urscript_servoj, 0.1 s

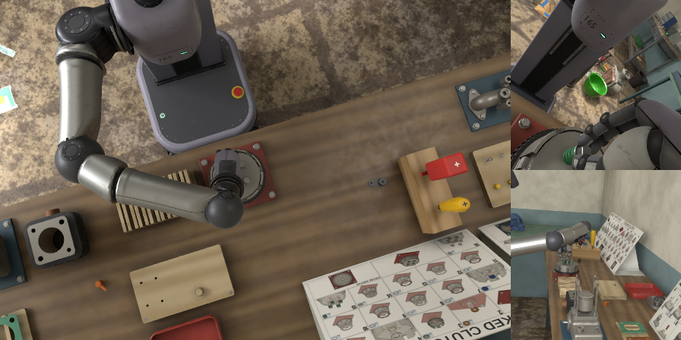R joints 106 18 86 76 -39 -101 -98, 416 34 117, 0 0 -100, -95 32 0, 8, tips 13 27 105, 20 47 106, 5 49 106, -8 34 55. Torso joints 620. Base. Camera 548 61 1122, -11 3 -99, 31 95 0
servoj([1.8423, 0.3116, 1.5056, 1.3331, -0.6864, -1.7687, -1.7018])
rq_move(229)
set_thumb([0.013, 0.027, 0.105])
set_index([0.020, 0.047, 0.106])
set_middle([0.005, 0.049, 0.106])
set_ring([-0.008, 0.034, 0.055])
set_torso([0.620])
set_base([0.000, 0.000, 0.0000])

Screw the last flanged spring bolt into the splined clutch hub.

servoj([1.8410, 0.3124, 1.5047, 1.3308, -0.6869, -1.7698, -1.7050])
rq_move(255)
set_thumb([0.014, 0.040, 0.101])
set_index([0.018, 0.043, 0.104])
set_middle([0.005, 0.042, 0.103])
set_ring([-0.008, 0.034, 0.052])
set_base([0.000, 0.000, 0.0002])
